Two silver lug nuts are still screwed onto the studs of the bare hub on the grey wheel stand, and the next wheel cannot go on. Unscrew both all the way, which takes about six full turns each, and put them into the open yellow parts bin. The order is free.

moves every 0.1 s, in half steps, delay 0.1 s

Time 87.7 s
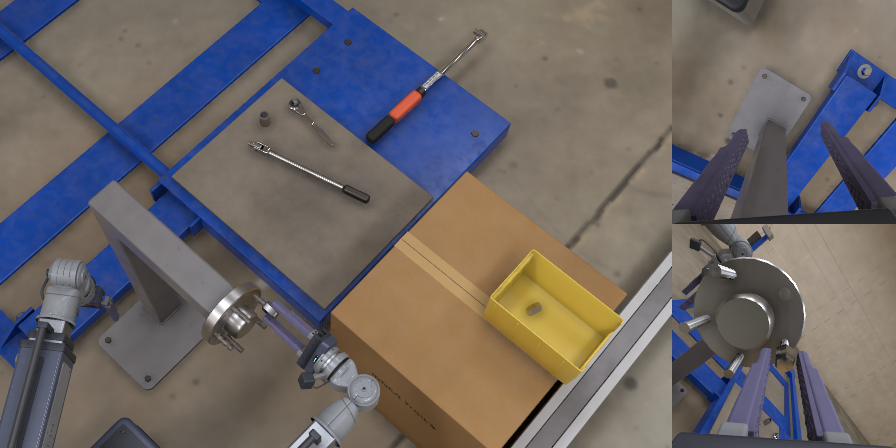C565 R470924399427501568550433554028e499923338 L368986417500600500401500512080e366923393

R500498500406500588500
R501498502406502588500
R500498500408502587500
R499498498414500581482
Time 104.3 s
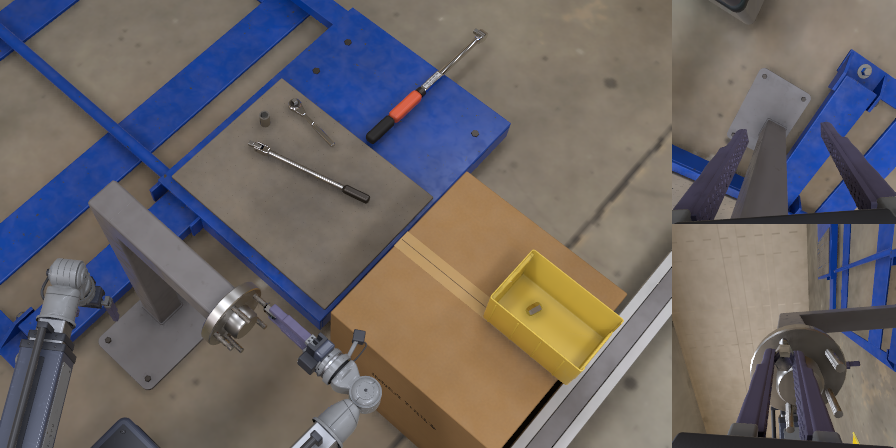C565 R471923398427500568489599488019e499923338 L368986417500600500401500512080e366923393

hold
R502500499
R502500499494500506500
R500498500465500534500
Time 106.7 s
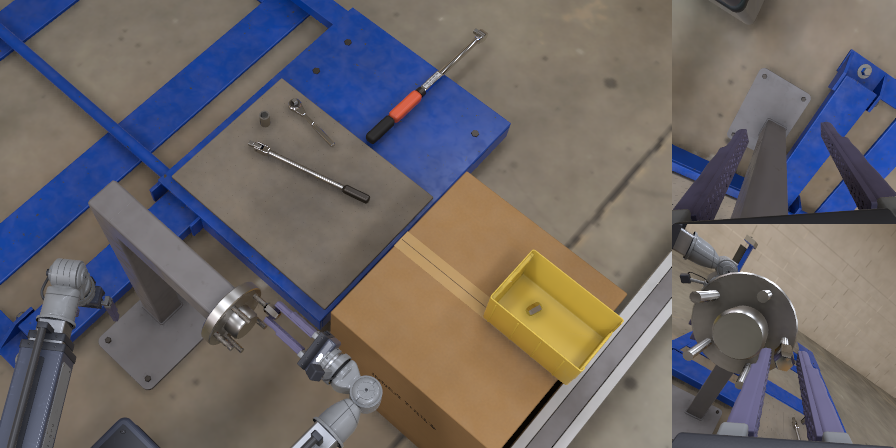C565 R471923398427500568562459567028e500923338 L368986417500600500401500512080e366923393

R500498500406500588500
R500498500408502587500
R500498500412502582482
R499498498443500555500
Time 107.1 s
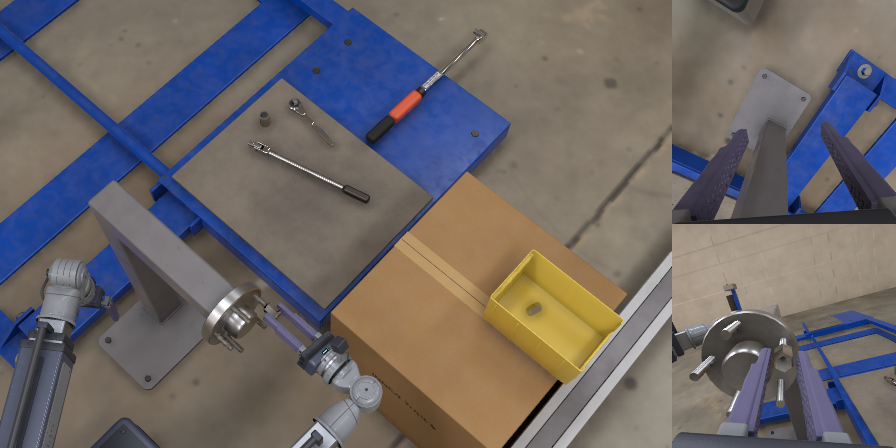C565 R471923398427500568564534569028e500923338 L368986417500600500401500512080e366923393

hold
R500498500
R500498500500500500500
R500498500
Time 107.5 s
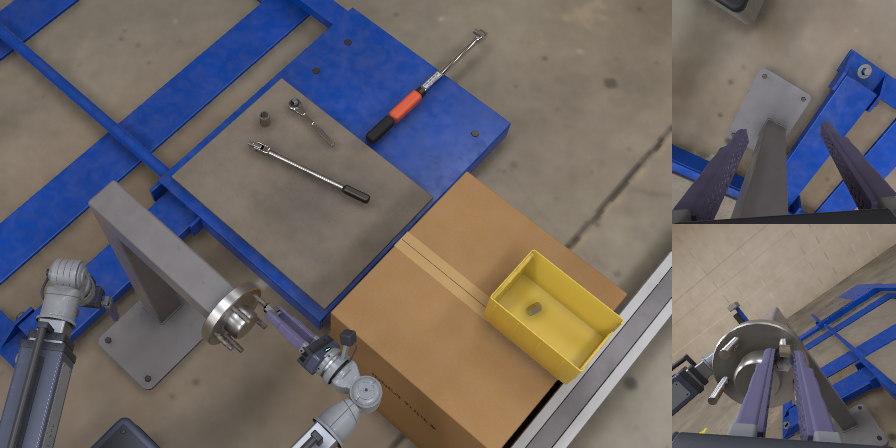C565 R471923398427500568552564556019e499923338 L368986417500600500401500512080e366923393

R500498500506500494500
R500498500536500468500
R500498500568500436500
R500498500590500417500
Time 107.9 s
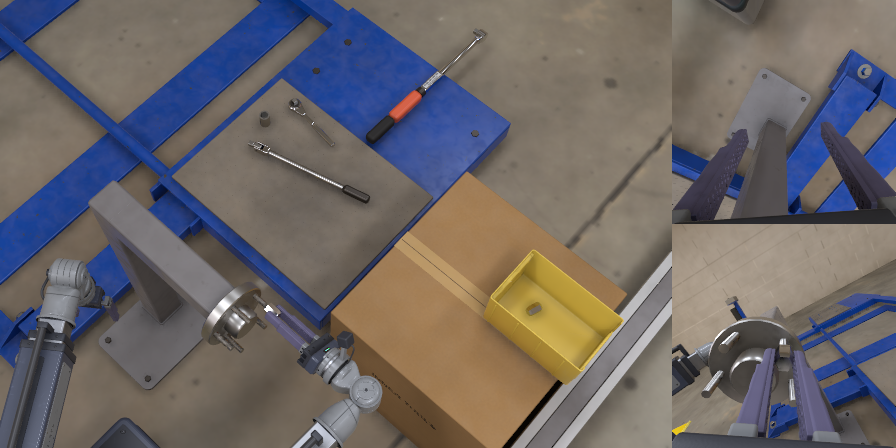C565 R471923398427500568560548564019e499923338 L368986417500600500401500512080e366923393

R502498499592500413500
R502498499592500413500
R502498499594500412500
R502500499592500413500
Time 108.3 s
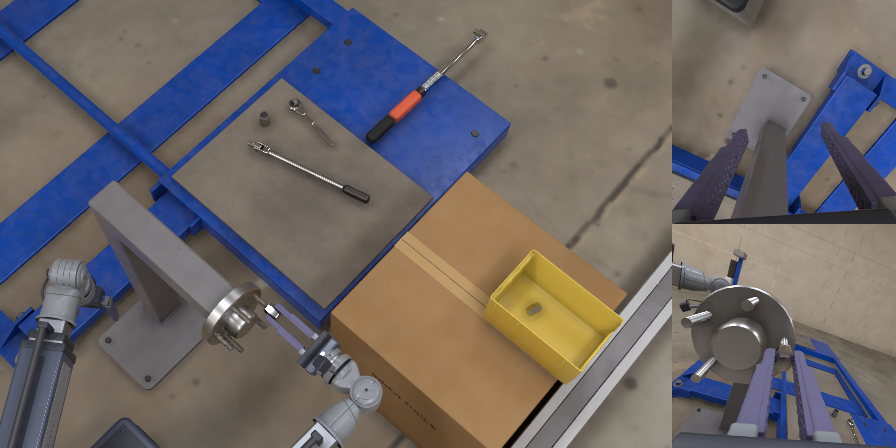C565 R471923398427500568563464568019e499923338 L368986417500600500401500512080e366923393

R502500499592500413500
R502500499594500412500
R501500497594500412500
R502500496592500413500
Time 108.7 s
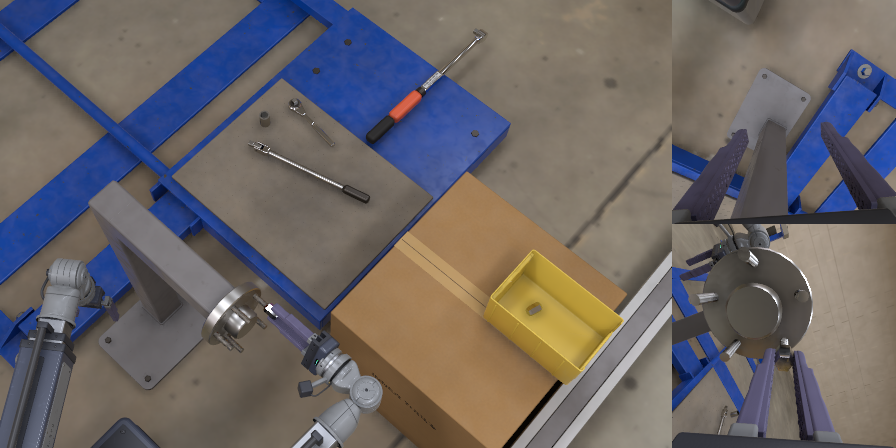C565 R471923398427500568522405524019e500923338 L368986417500600500401500512080e366923393

R502500496594500412500
R503500498592500413500
R503500498592500413500
R503500498592502413500
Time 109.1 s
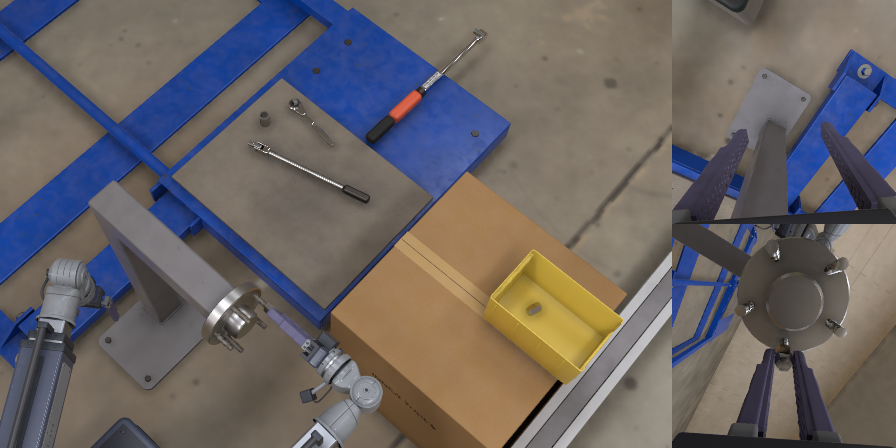C565 R472923398427500568465414462019e500923338 L368986417500600500401500512080e366923393

R504500495594502412500
R504500495594502412500
R504500495592500413500
R504498495592500413500
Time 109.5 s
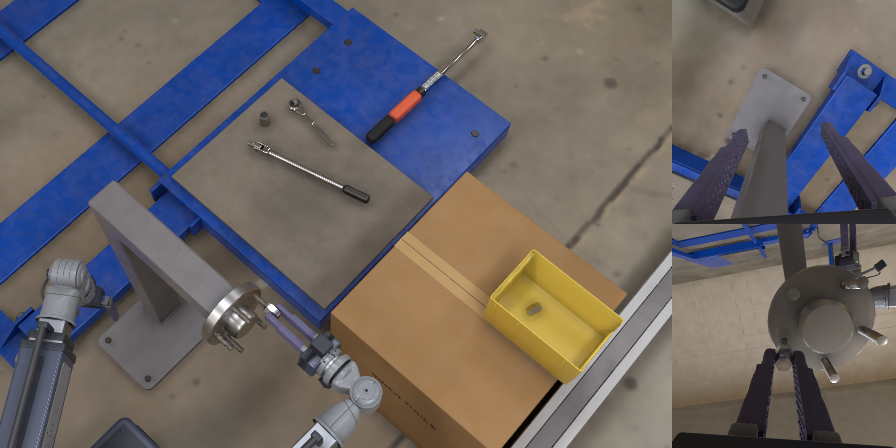C565 R472923398427500568432485428019e499923338 L368986417500600500401500512080e366923393

R504498495594500412500
R504498495594500412500
R505498497592502413500
R505498497592500413500
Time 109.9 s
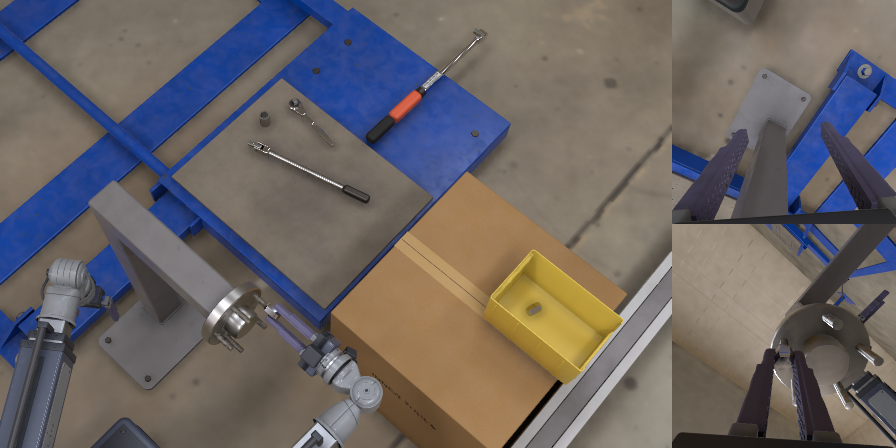C565 R472923398427500568449566445019e500923338 L368986417500600500401500512080e366923393

R505498497588500418500
R505498497557500448500
R502498499526502477500
hold
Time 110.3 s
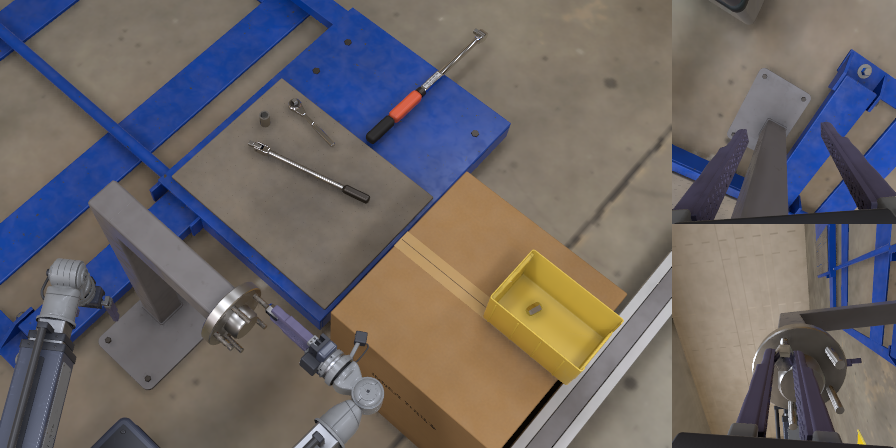C565 R472923397427500568487598486019e500923337 L369986417500600500401500512080e366923393

hold
hold
R504500495
R508498490
R520498480
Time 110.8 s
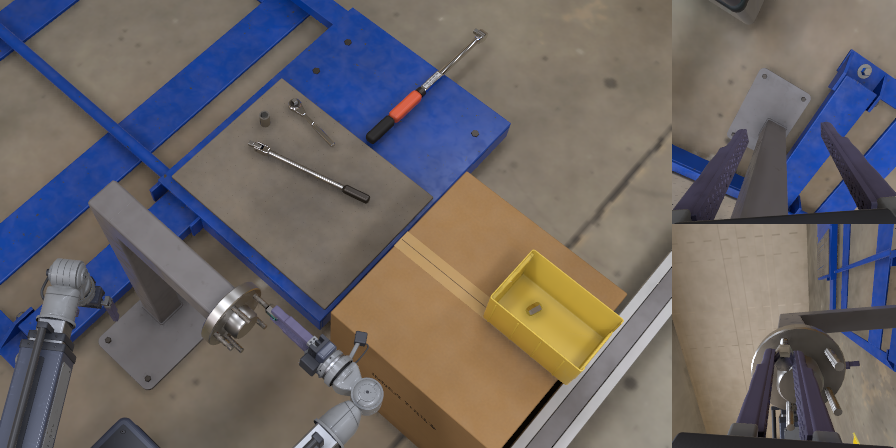C565 R472923397427500569488599488019e500923337 L368986417500600500401500512080e366923393

R537500472498500501500
R572502478490510506500
R601506495481522515500
R617512523477534517500
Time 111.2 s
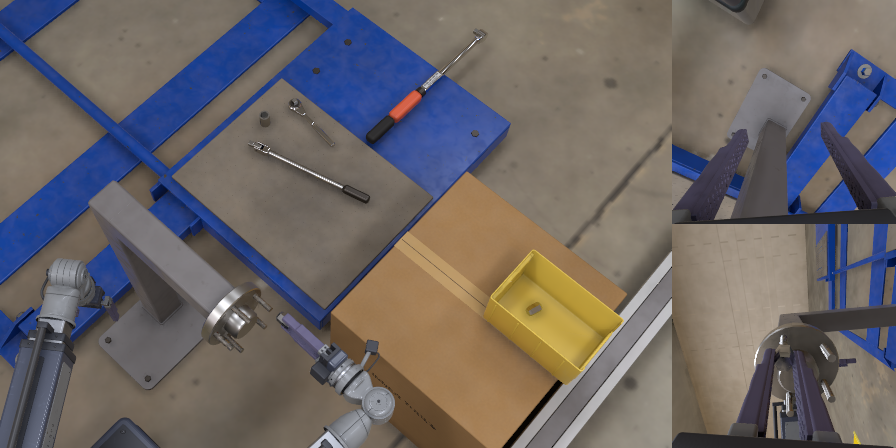C565 R480923393429501570486598485019e506923333 L368986417500600500401500512080e366923393

R617520547476540515500
R617524561479546508500
R615526562485550502500
R617528558489552493500
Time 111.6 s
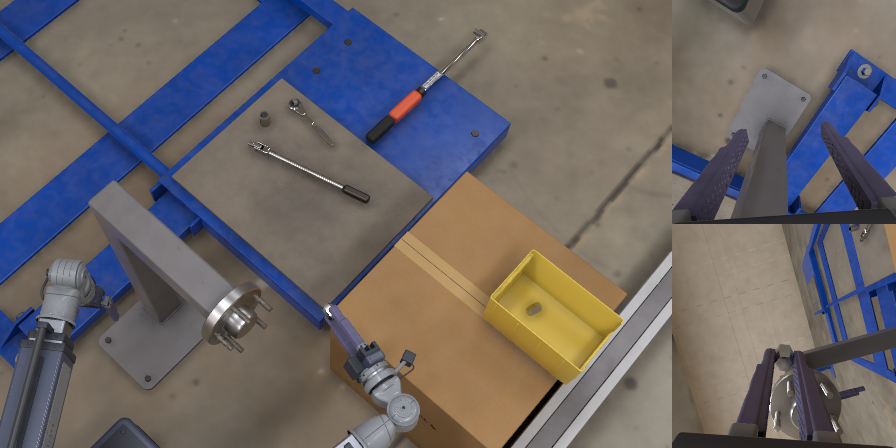C565 R503927400448506585472593476019e516923332 L368986417500600500401500512080e366923393

R618528551490554488500
R621530542492554479500
R621530530490554473500
R625528518488554465500
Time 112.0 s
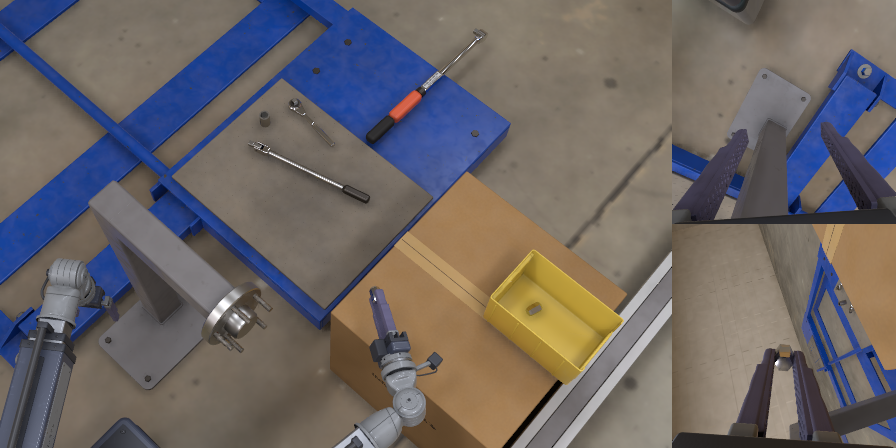C565 R524932410478514596470593479019e518923335 L368986417500600500401500512080e366923393

R629524506486554459500
R629518491483552451500
R626514479478552447500
R608508472476544447500
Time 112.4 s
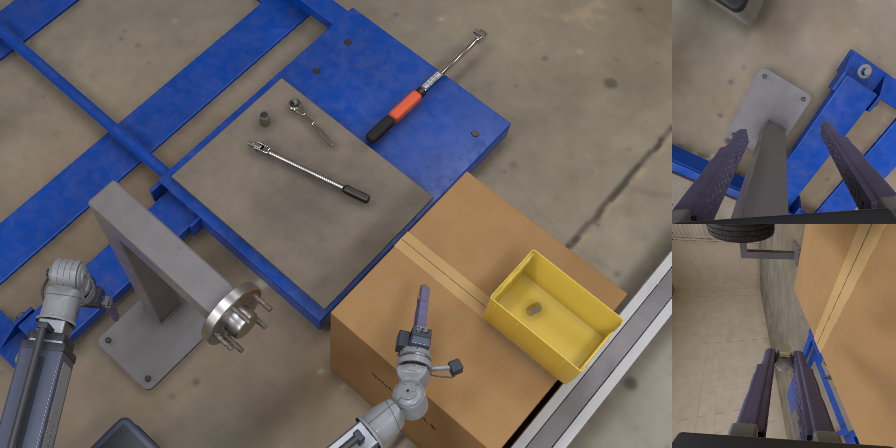C565 R552938413522523595489597479019e519923338 L368986417500600500401500512080e366923393

R588502470474534452500
R559498477480522465500
R534498483486514478500
R515498490
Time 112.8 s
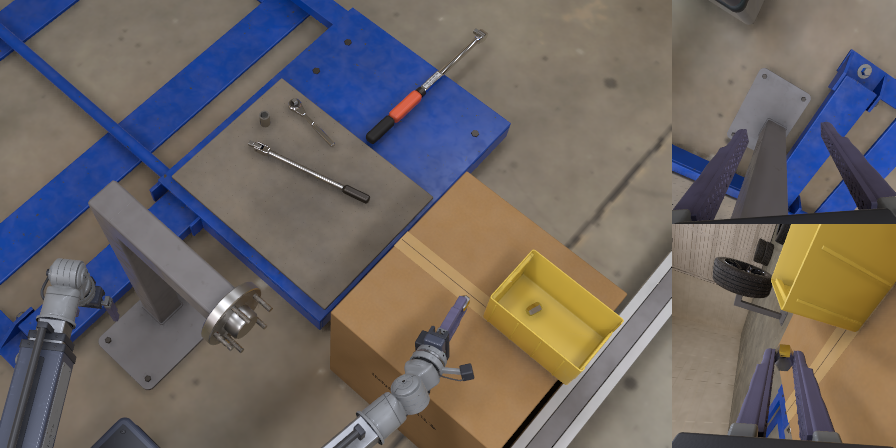C565 R571939407551526582512592464019e519923340 L368986417500600500401500512080e366923393

R504498495498502497500
hold
hold
hold
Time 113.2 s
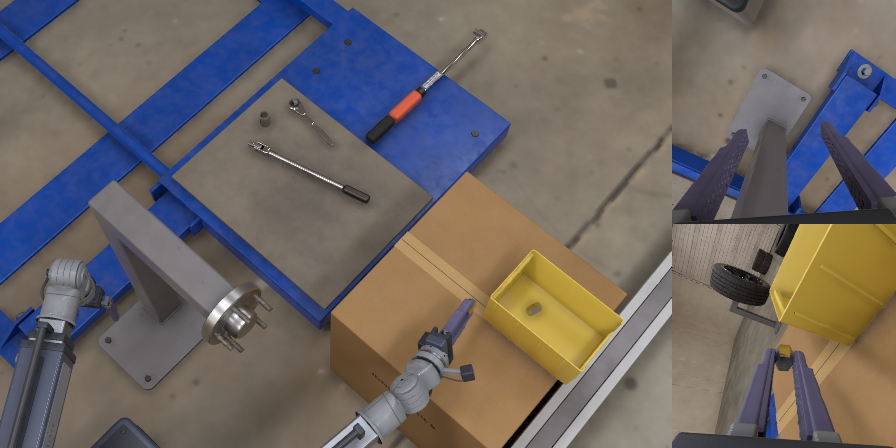C565 R572939406555525580515591461019e519923340 L368986417500600500401500512080e366923393

hold
R498498501
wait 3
R500494500 L500494500
R500482500e498484501 L500482500e500484500
R500464500e498468501 L500464500e500468500
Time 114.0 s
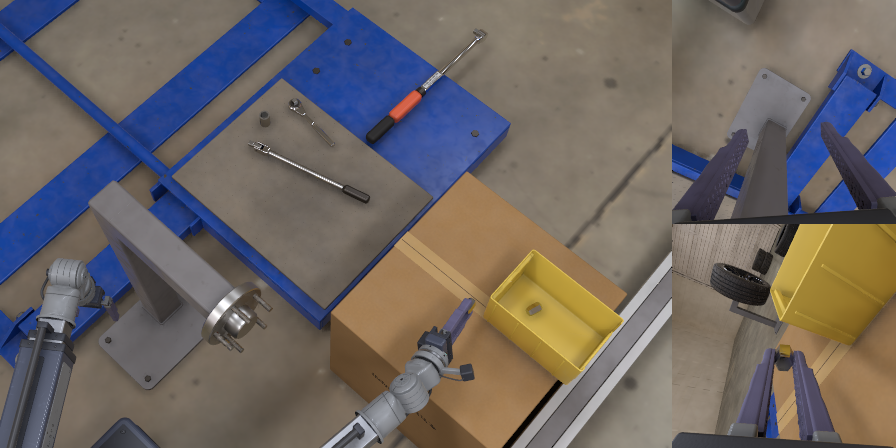C565 R572939406555525580515591461019e519923340 L368985417500600500401500512080e366923393

R499448498e497456499 L500448500e500456500
R499438498e497450499 L500438500e500450500
R500438500e499450498 L500438500e500450500
R500446500e500452500 L500442500e500452500
